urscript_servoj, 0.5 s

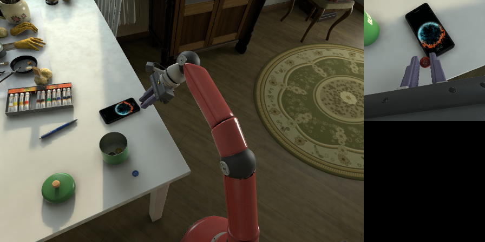R joints 1 27 0 54 39 90 104, 631 136 54, 13 63 -76, 98 -20 0, 20. Torso joints 130. Camera 111 359 765, 45 -36 -82, -47 -88 13
servoj([0.0097, 0.4682, -0.0026, 0.9499, 0.6876, 1.5652, 1.8169])
rq_move(208)
set_torso([0.130])

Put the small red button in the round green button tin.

servoj([-0.2304, 0.1971, -0.0294, 1.1597, 0.5140, 1.3642, 2.2640])
rq_move(231)
